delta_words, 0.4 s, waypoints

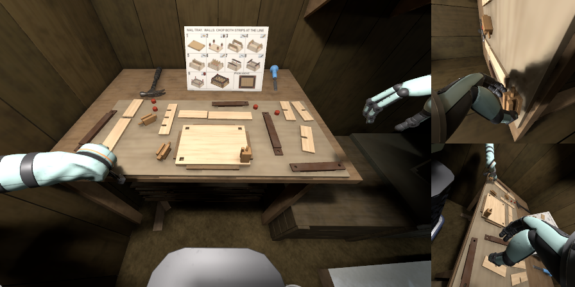R 353 210 231, 0 100 0, -88 0 47, 38, tips 13 14 105, 17 65 105, 3 65 105. L -406 425 267, -70 71 -7, 11 0 -99, 42, tips 12 -12 104, 18 -67 105, 3 -67 105. Base. Head 1 42. Camera 465, 0 77 64, 100 0 0

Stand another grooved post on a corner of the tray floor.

R right 0 tipaway 0t499500500i500500500m500499500 L down 11 tipaway 0t500500500i500500500m500500500 B500500500 E500500
